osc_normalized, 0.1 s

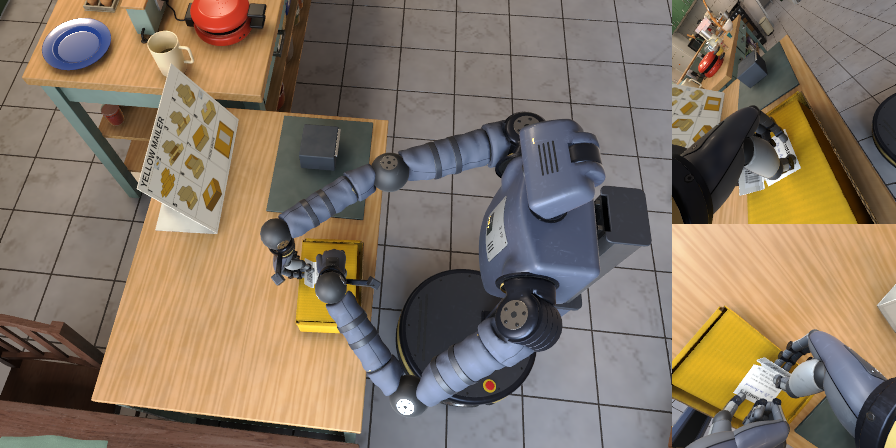R 572 75 968, -67 -10 -73, 72 11 -68, 9, tips 15 35 125, 24 59 125, 7 59 126, -10 40 66, -21 39 60. L 487 66 949, 0 0 -100, -13 99 0, 12, tips 15 -28 124, 15 -66 125, 7 -43 74, -10 -40 67, -21 -39 60. Base. Camera 398 551 2304, 8 -42 -90, -99 -12 -3

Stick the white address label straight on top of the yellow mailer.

[0.000, 0.000, 0.000, 0.000, 0.000, 0.000, 0.99, 0.000, 0.010, 0.000, 0.000, -0.010, 0.000, 0.000, -0.013, 0.000, 0.000, 0.000, 0.000, 0.000, 0.000, 0.000, 0.000, 0.000, 0.000, 0.000, 0.000, 0.000, 0.61, 0.000, 0.000, 0.000, 0.000, 0.000, 0.000, 0.000, 0.000, 0.000, 0.000, 0.000, 0.000, 0.000, 0.000, 0.000, 0.000, 0.000, 0.000]
